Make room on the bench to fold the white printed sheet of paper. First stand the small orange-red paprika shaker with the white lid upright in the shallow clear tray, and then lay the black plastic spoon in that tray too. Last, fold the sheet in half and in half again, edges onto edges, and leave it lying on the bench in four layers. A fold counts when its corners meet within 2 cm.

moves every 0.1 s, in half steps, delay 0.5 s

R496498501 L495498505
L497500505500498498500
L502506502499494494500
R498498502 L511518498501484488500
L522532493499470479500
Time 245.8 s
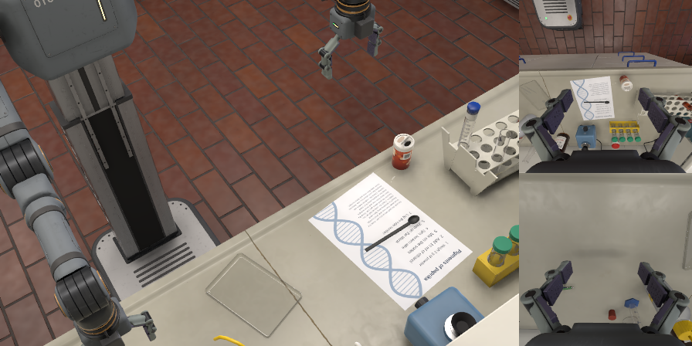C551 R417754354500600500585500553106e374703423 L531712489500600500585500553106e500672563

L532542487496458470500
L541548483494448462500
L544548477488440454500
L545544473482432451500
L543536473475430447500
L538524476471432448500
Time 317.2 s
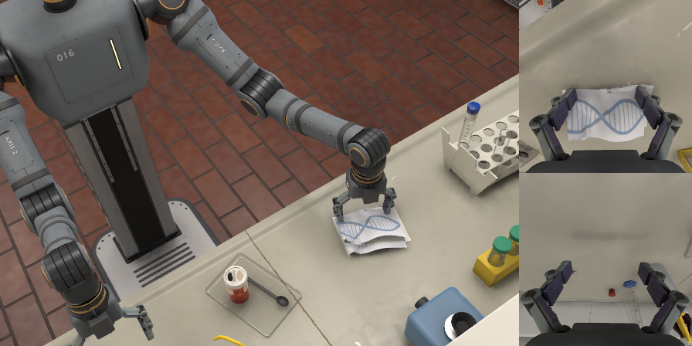C551 R417754354514596477585500553106e372741426 L537784444500600500599500515098e482741503

L498460516485500484500
L498476510490500490500
L499486506
hold
hold
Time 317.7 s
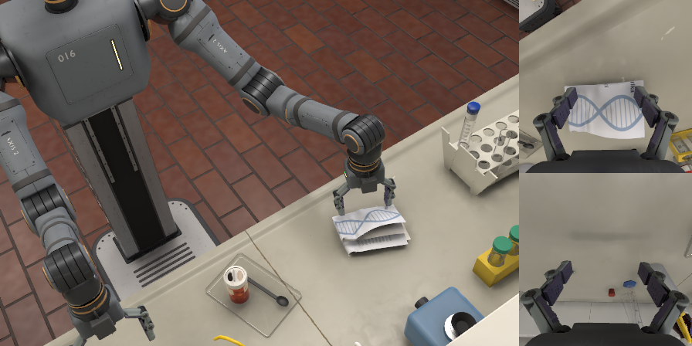C551 R417754354514596477585500553106e372741426 L537776445507600494599494515095e483743507

hold
hold
hold
L510500500503498503460
L520502501508498508460
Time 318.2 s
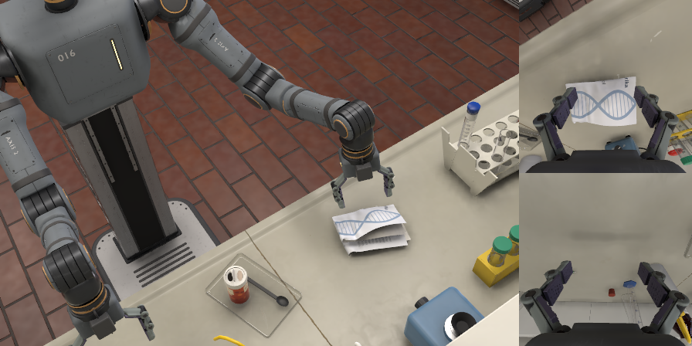C551 R417754354514596477585500553106e372741426 L538772447513598488598489515095e483745514

L535502500511496513460
L541502499513496517500
L541502499513496515460
L533502499511496515460
L518508500508498508472
L506514499
L500524500
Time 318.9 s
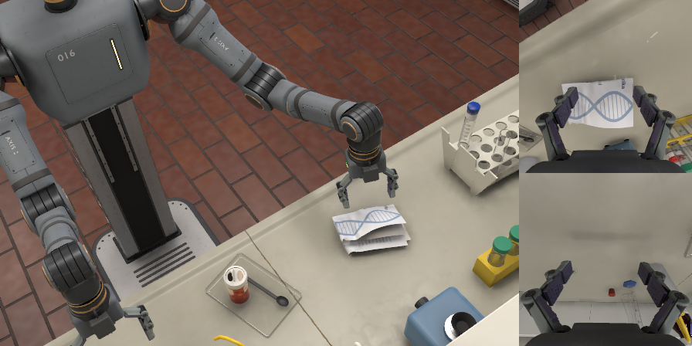C551 R417754354514596477585500553106e372741426 L541773447509599492598492516087e485742510

L498528500
L498530502
L498528502
L495522503
hold
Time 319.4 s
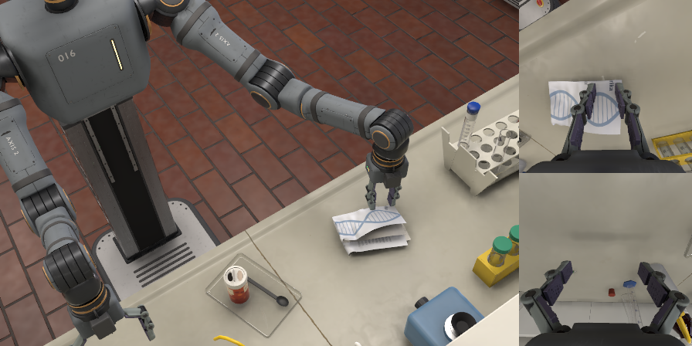C551 R417754354514596477585500553106e372741426 L547775446499600500598501518034e488732501

L498502502
L498492502
L496474501
L488458499498498500500
L458456495492498498500
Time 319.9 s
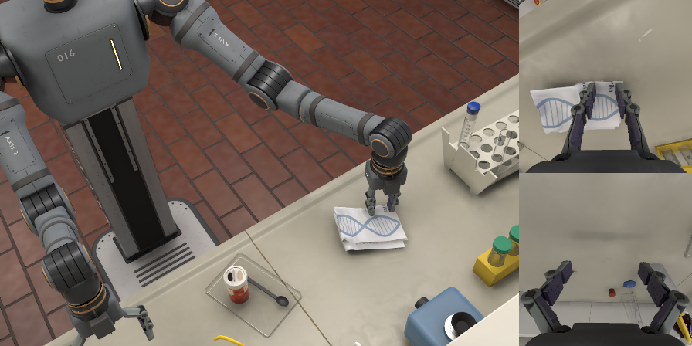C551 R417754354514596477585500553106e372741426 L547780446500600500598500518034e488733501

L425470487484500496500
L396488481480500496500
L388502479480500498500
L414518483484500498500
L449532491
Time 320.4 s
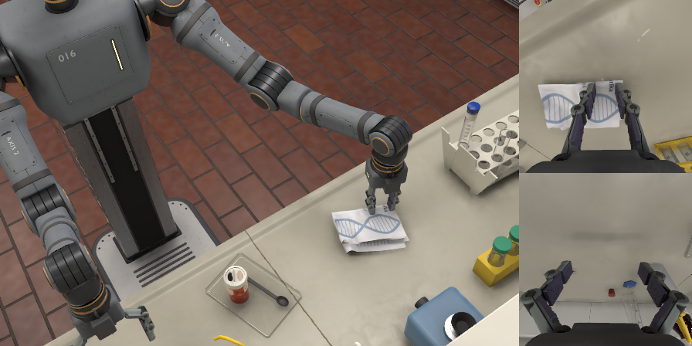C551 R418754353514596477585500553106e372741426 L547776446500600499598500518034e488734502

L480538498
L494534501
L498524502
hold
L498504502
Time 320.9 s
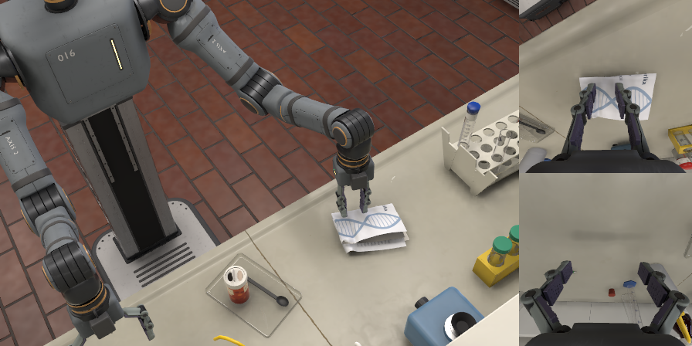C551 R417754354514596477585500553106e372741426 L529775442503599488598499519034e481746510

L498494502
L501482504
L506470508498500500500
L520456519495500495500
L535448528492500490500
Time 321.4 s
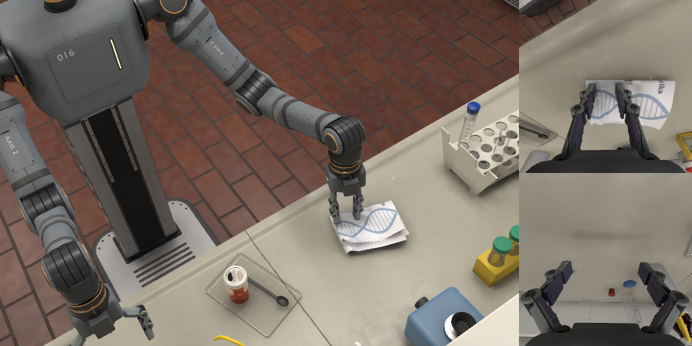C551 R417754354514596477585500553106e372741426 L527780442503599486598499518034e479748511

L538452531492500490500
L533466526492500492500
L519480515495500495500
L508488508
L502492502
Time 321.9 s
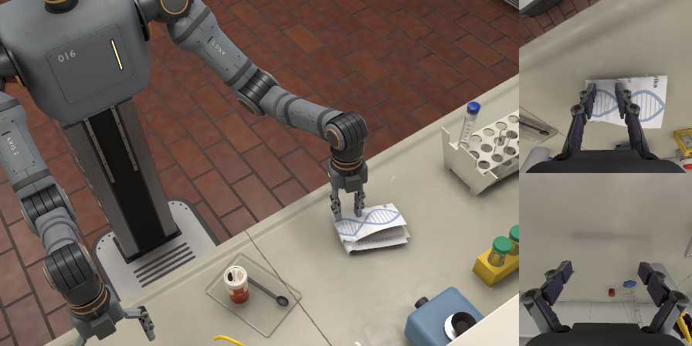C551 R417754353514596477585500553106e372741426 L528776442503599485598499518034e480747512

hold
hold
hold
L500504498504498501536
L503512495508496502500
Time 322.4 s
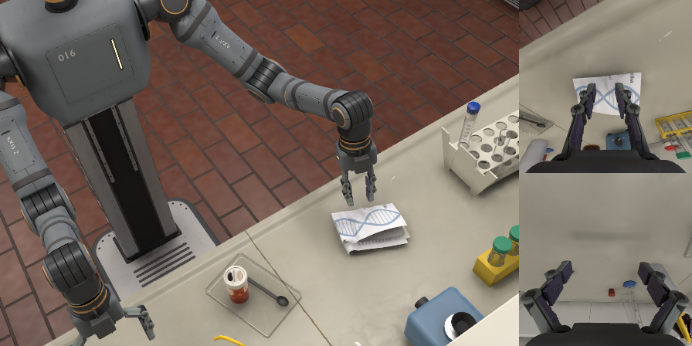C551 R417754354514596477585500553106e372741426 L535770447509598480598495519034e485745519

L507520489514492503500
L507528485520492504500
L505534485523492509500
L502538490522494511500
L499538496518496512500
L498534502512498509500
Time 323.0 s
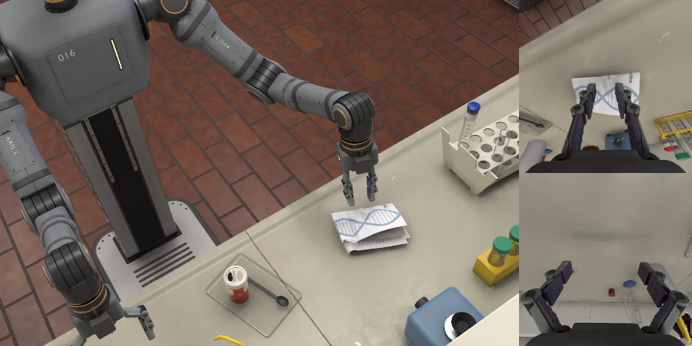C551 R417754354514596477585500553106e372741426 L536771446508598483598495520040e484744515

L498526502
L497518503502502500500
L503510503500510500500
L511506507500520500500
L523504509500538500500
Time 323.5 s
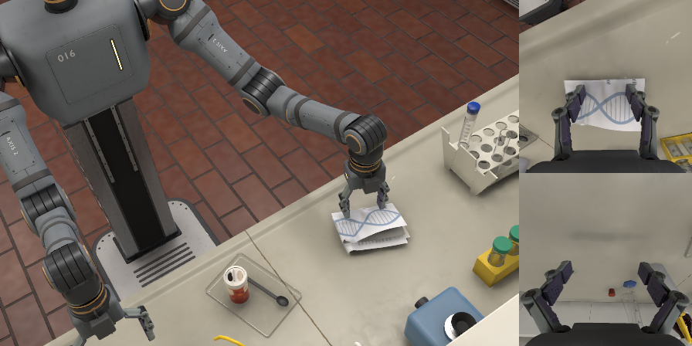C551 R417754353514596477585500553106e372741426 L537778444502600497597499524070e483741505

L532504513500552500500
L541504517500566500500
L545504520498574498500
L547504521498576498500
L545504520498576498500
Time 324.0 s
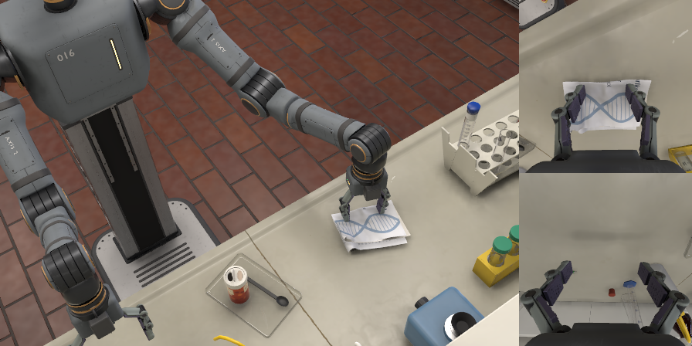C551 R417754354514596477585500553106e372741426 L537781444500600500598500519070e483740503

L545504518500576498500
L547504519500578498500
L545504518500576498500
L543504518498570498500
L533504516498558498500
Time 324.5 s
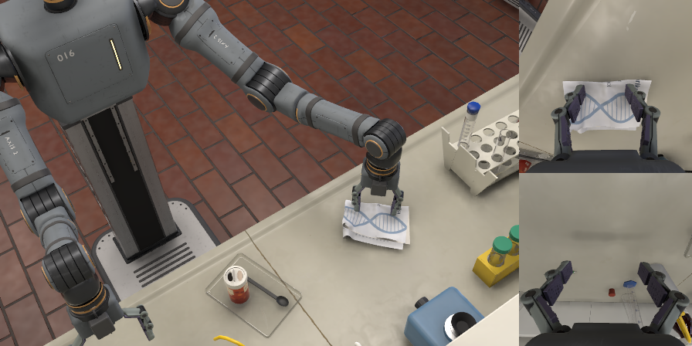C551 R417754354514596477585500553106e372741426 L545781447499600500597501474070e487735502

L526502514498542498500
L514494509500526498500
L507486506
L501484504
L497488503498500500500
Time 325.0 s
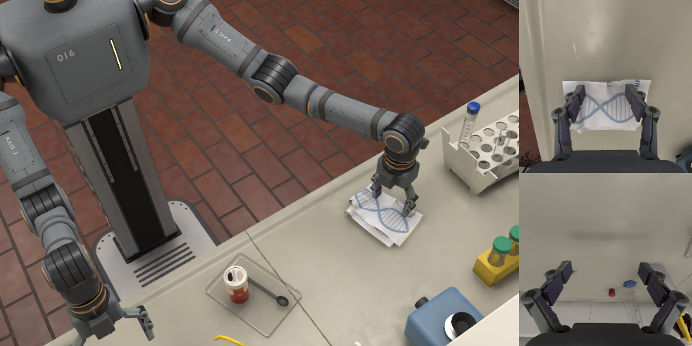C551 R417754354514596477585500553106e372741426 L555781450499600500570501428070e491727500

L495492503
hold
hold
hold
hold
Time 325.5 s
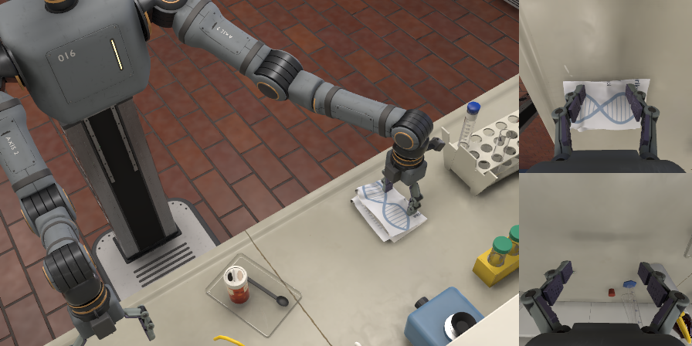C551 R417754354514596477585500553106e372741426 L559780451500600501554501416070e493724499

hold
L493496503
hold
hold
hold
L496488501
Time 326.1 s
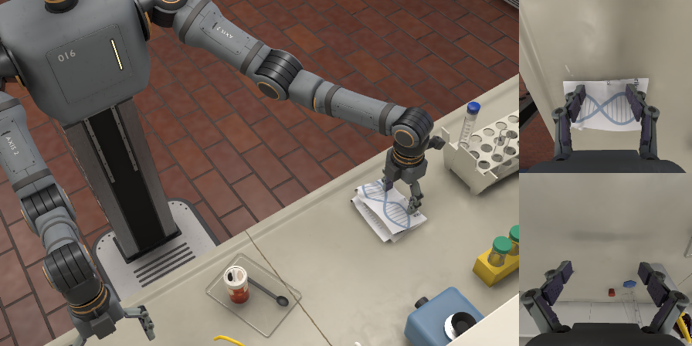C551 R417754354514596477585500553106e372741426 L559779451499600500554500416070e493724500

L496476501
L494458501500498498500
L492444500499494496466
L482436496498486489500
L474432490496476481500
L459434483494462472500
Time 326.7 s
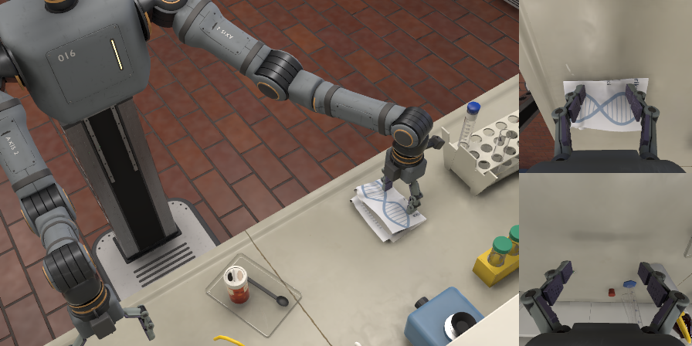C551 R417754354514596477585500553106e372741426 L558779451499600500554500416070e493725500

L448438476492450463500
L441440472491442457500
L439444470490438455500
L439450470490440455500
L440458474489440457500
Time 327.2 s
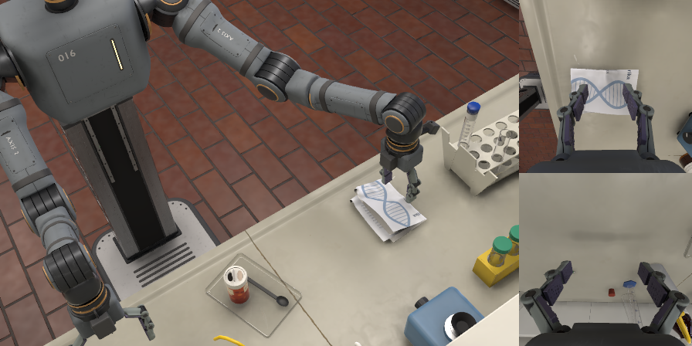C551 R417754354514596477585500553106e372741426 L556767450507600499562494421055e492728502

L441472479491442457500
L442488485491442457500
L439504488492440455500
L439518490490438453500
L438526492490438453500
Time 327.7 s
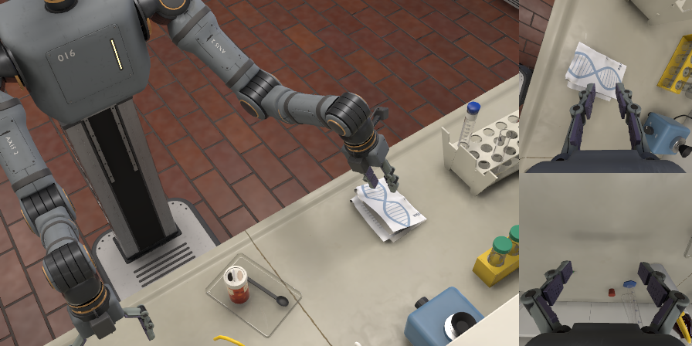C551 R417754354514596477585500553106e372741426 L545756444538592501582467453036e482741502

L442530495490440453500
L453536500492444455500
L468540505493450459500
L486542509493458466500
L499542512494466474500
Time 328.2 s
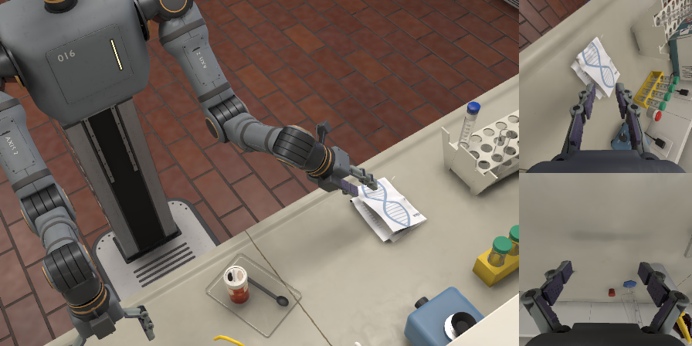C551 R417754354514596477585500553106e372741426 L533755441562577518578438493036e462749492

L508534512496476481500
L508524510497482487500
L505514507
L501506504
hold
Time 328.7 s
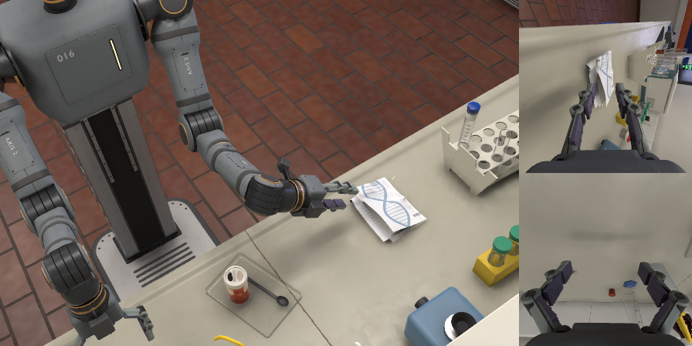C551 R417754353514596477585500553106e372741426 L525763441571558540554419522036e446751488

hold
hold
L500498502
hold
L502498502
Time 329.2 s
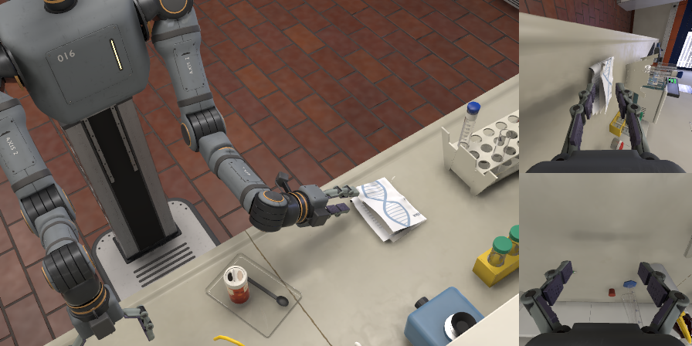C551 R417754353514596477585500553106e372741426 L526768442571553546545415529036e447750487

L503500503
hold
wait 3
L500498508490502510477
L505498515479504522500
L511498525463506537500
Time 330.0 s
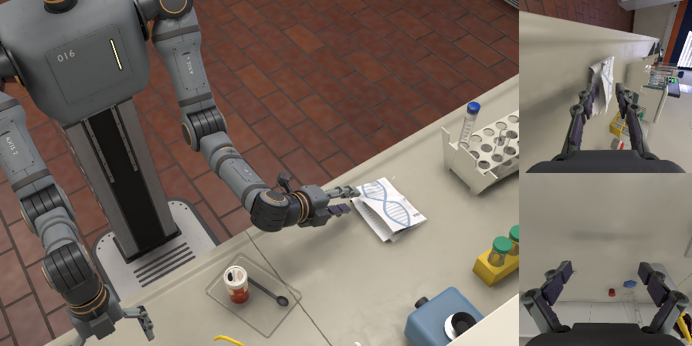C551 R417754353514596477585500553106e372741426 L527768442571553546545415528036e448750487

L514496530453508547500
L514496530447510552500
L514496530447510552500
L514494528447510554500
L514494530446510556500
L513496532448510556500
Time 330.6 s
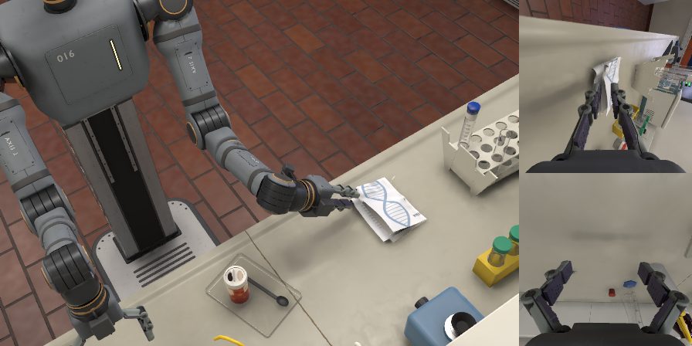C551 R417754353514596477585500553106e372741426 L528768444564568536556427538013e450752490

L513498532455510553500
L512510527473506545500
L514522520494502534500
L510532508507500522500
L504536499511500513500
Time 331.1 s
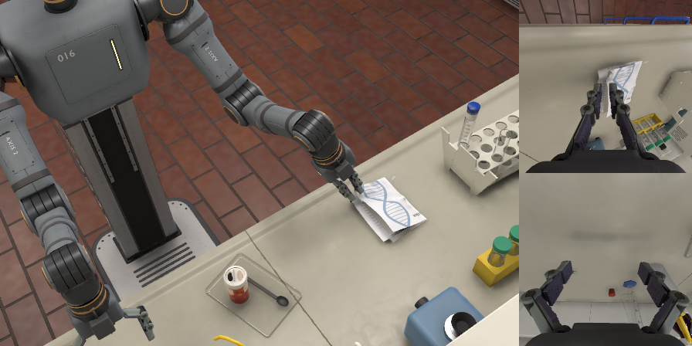C551 R417754353514596477585500553106e372741426 L531768450534594500580471553013e471753509

L501534494
L501532494
L501526496
L500522498
L498520498
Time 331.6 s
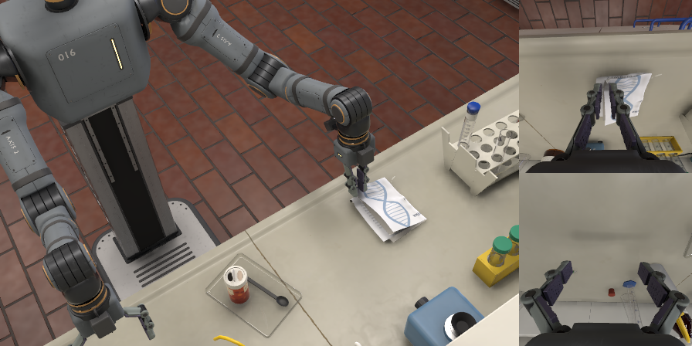C551 R417754354514596477585500553106e372741426 L535772454507599488585500552013e486745523

L498520498500498500500
L498516498
hold
L498502500
L498490502
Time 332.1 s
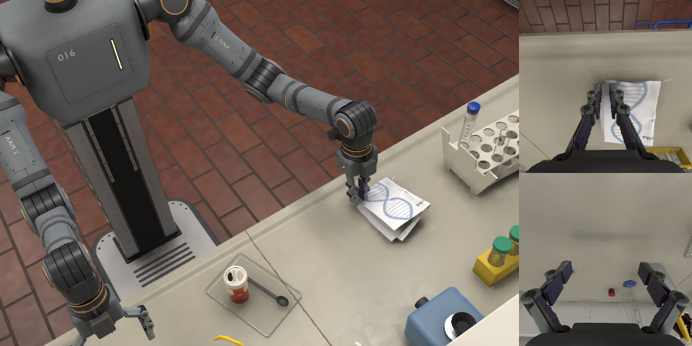C551 R417754354514596477585500553106e372741426 L535779453506599490585500552013e484746520

L500470502496500499500
L505452507493500496500
L522448521491500494500
L538460533
L537478529
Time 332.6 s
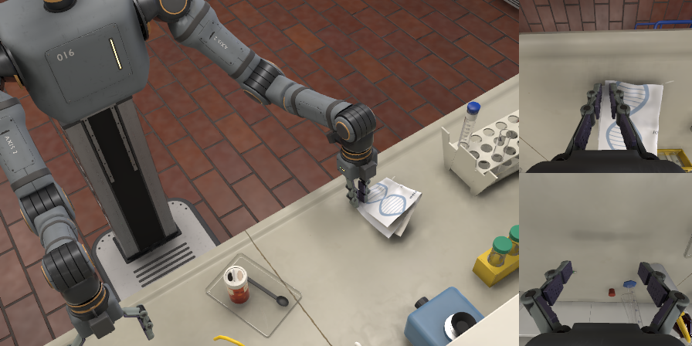C551 R417754354514596477585500553106e372741426 L535780453506599491585500553013e483747519

hold
hold
L498496502
hold
hold
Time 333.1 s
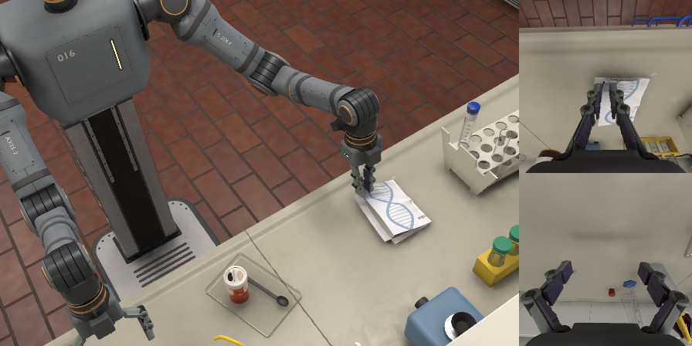C551 R417754354514596477585500553106e372741426 L539772456509599487585500553013e487744523

hold
hold
hold
L510508508502500500500
L521520515503500503500
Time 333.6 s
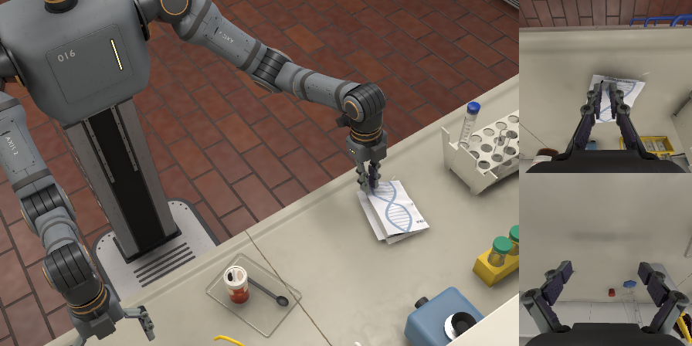C551 R417754354514596477585500553106e372741426 L541772457508599487585500553013e489743525

L521534515505500503500
L513540507507500504500
L502538500
L498530500
L498518500
L498510502500500500500
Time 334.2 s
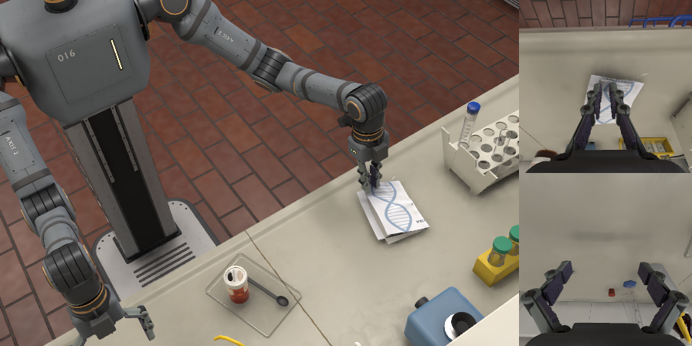C551 R417754354514596477585500553106e372741426 L543773458508599488585500553013e489742525

L498502502
L498492502
L498480500498500500500
L494466499495500497500
L489450495492500490500
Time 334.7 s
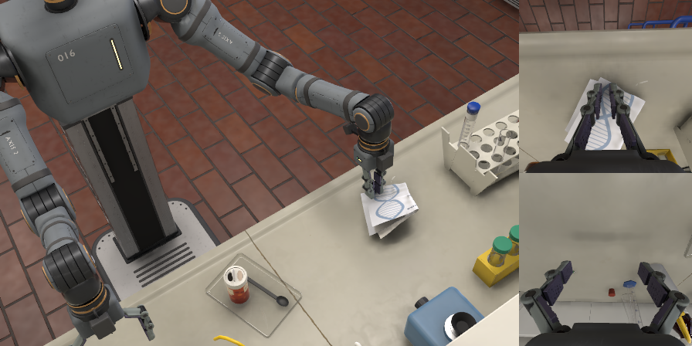C551 R417754354514596477585500553106e372741426 L545780458506599491585500553013e488743522

L484440488493500484523
L479442475506498475500
L476452462521496464500
L473464449534494457500
L470472444544494450500
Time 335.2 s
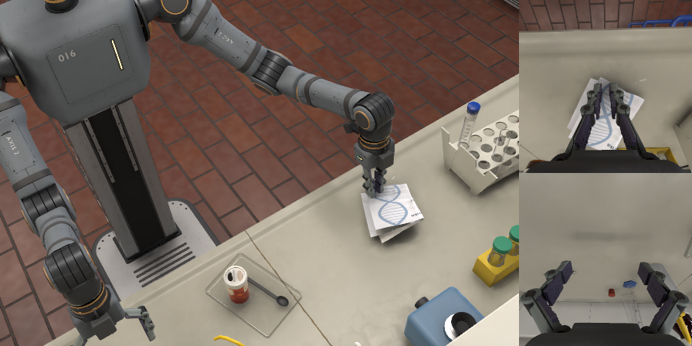C551 R418754353514596477585500553106e372741426 L545778458506599490585500553013e488742523

L466478443551492448500
L464482443554492444500
L465490447554492444500
L466500451551494448500
L471506463540496458500
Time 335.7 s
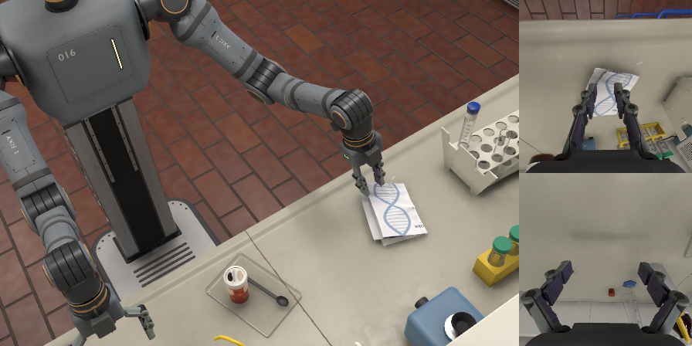C551 R417754354514596477585501553106e372741426 L542768453526597496582480553035e483746515

L478506472529498470500
L485504484517500481500
hold
L496500499503500497500
hold
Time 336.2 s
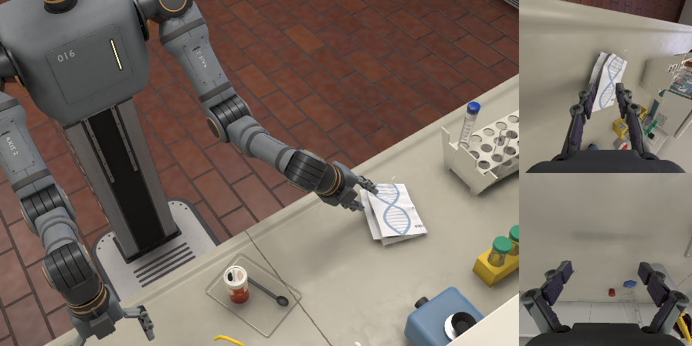C551 R417754354514596477585500553106e372741426 L535766441557576531563435542036e461747489

hold
hold
L501500513493506511464
L505500522485512523500
L510500537473520539500
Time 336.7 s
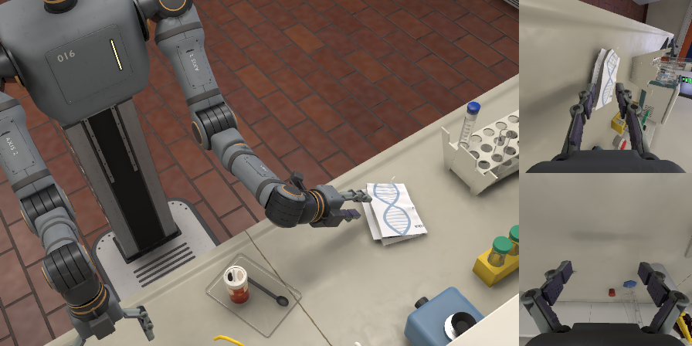C551 R417754354514596477585500553106e372741426 L532767437567562541552421533036e455746484

L515500544466528550500
L516498547463530555500
L514496546463532555500
L512494546462532557500
L511496550462534559500
